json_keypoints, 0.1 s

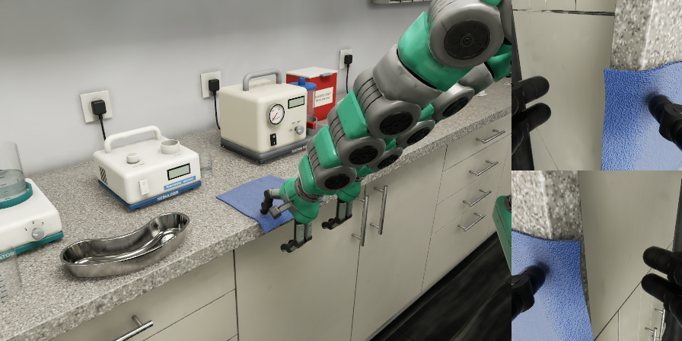R 575 5 -6, 49 -30 -82, -71 42 -57, 74, tips 0 -48 145, 12 43 146, -12 43 146. L 642 120 -5, 49 -29 -82, 71 -42 57, 75, tips 0 49 146, 12 -44 146, -12 -44 146. Camera 426 856 473, 31 -86 -41, -94 -33 -2
{"right": {"points": [516.4, 40.6, 92.5, 607.8, -14.7, 20.6, 541.5, 24.8, -32.9], "thumb": [0.0, -48.3, 145.0], "index": [11.5, 42.8, 146.3], "middle": [-11.5, 42.8, 146.3]}, "left": {"points": [583.2, 155.3, 94.1, 675.4, 100.3, 22.4, 607.8, 140.3, -31.8], "thumb": [0.0, 48.8, 145.5], "index": [11.5, -43.7, 146.3], "middle": [-11.5, -43.7, 146.3]}}

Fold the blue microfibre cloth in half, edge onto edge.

{"right": {"points": [520.2, 37.5, 95.5, 608.9, -16.2, 21.4, 548.2, 20.0, -27.6], "thumb": [0.0, -45.0, 145.1], "index": [11.5, 37.8, 146.3], "middle": [-11.5, 37.8, 146.3]}, "left": {"points": [585.9, 153.1, 97.0, 675.5, 99.9, 23.1, 613.6, 136.5, -26.5], "thumb": [0.0, 45.5, 145.5], "index": [11.5, -38.8, 146.3], "middle": [-11.5, -38.8, 146.3]}}
